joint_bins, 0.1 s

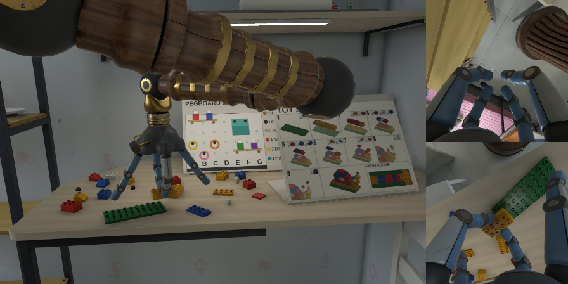R joints 58 76 -98 127 74 -93 37, 529 -214 62, 0 0 -100, 85 53 0, 25, tips 0 -22 178, 127 0 173, 0 23 178, -127 0 173. L joints 95 91 -70 140 -74 102 -44, 387 428 295, 0 0 -100, 0 -100 0, 30, tips 0 25 178, 25 0 178, 0 -25 178, -25 0 178. Torso joints 380. Camera -227 -487 374, 96 17 -23, 17 -99 -2

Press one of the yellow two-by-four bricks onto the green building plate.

123 126 128 127 126 128 129 13 128 128 128 128 128 128 128 128 128 128 128 128 128 128 128 128 128 128 128 39 128 128 128 128 128 128 128 128 128 128 128 128 128
